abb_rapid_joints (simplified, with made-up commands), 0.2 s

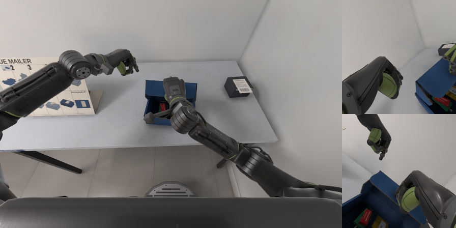R joints 30 14 -56 121 -25 -73 51, 499 16 1017, 65 12 -75, 74 15 66, 0, tips 21 44 80, 19 38 120, 6 43 74, -10 40 66, -22 39 60. L joints 63 56 -62 106 63 -34 29, 571 151 1063, 30 -41 -86, -81 37 -46, 0, tips 21 -44 81, 17 -48 124, 6 -43 75, -10 -40 66, -23 -38 60. Torso joints 461. Base. Head 0 55. Camera 94 2 1419, 57 0 -82, 0 -100 0
T_ROB_R: MoveAbsJ [30.4,14.1,-55.5,120.7,-25.0,-73.2,51.3], v10, fine, tool0;
T_ROB_R: g_MoveTo 0.0;
T_ROB_R: Set_thumb [20.5,43.6,80.4];
T_ROB_R: Set_index [19.0,38.3,120.0];
T_ROB_R: Set_middle [5.9,43.3,74.5];
T_ROB_R: Set_ring [-10.0,40.2,66.1];
T_ROB_R: Set_little [-22.5,38.9,60.2];
T_ROB_L: MoveAbsJ [63.3,56.1,-62.1,106.0,63.5,-34.2,28.7], v10, fine, tool0;
T_ROB_L: g_MoveTo 0.0;
T_ROB_L: Set_thumb [21.4,-44.3,80.6];
T_ROB_L: Set_index [17.2,-48.0,124.5];
T_ROB_L: Set_middle [5.9,-43.3,74.6];
T_ROB_L: Set_ring [-9.9,-40.2,66.4];
T_ROB_L: Set_little [-22.6,-38.4,60.0];
Set_torso [460.6];
Set_base [0.0,0.0,0.0];
Set_head [0.0,55.1];

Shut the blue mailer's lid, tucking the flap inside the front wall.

T_ROB_R: MoveAbsJ [30.1,14.3,-55.6,120.5,-25.0,-72.6,51.5], v20, fine, tool0;
T_ROB_R: Set_thumb [20.5,43.7,80.3];
T_ROB_R: Set_index [18.2,38.2,119.9];
T_ROB_R: Set_middle [5.9,42.8,75.2];
T_ROB_R: Set_ring [-10.1,40.2,66.4];
T_ROB_R: Set_little [-22.6,38.4,60.6];
T_ROB_L: MoveAbsJ [66.8,53.5,-63.6,105.7,61.5,-39.8,25.7], v80, fine, tool0;
T_ROB_L: Set_thumb [21.4,-44.3,80.7];
T_ROB_L: Set_index [16.6,-48.1,124.4];
T_ROB_L: Set_middle [5.9,-43.3,75.4];
T_ROB_L: Set_ring [-9.9,-40.4,66.5];
T_ROB_L: Set_little [-22.4,-38.6,60.6];
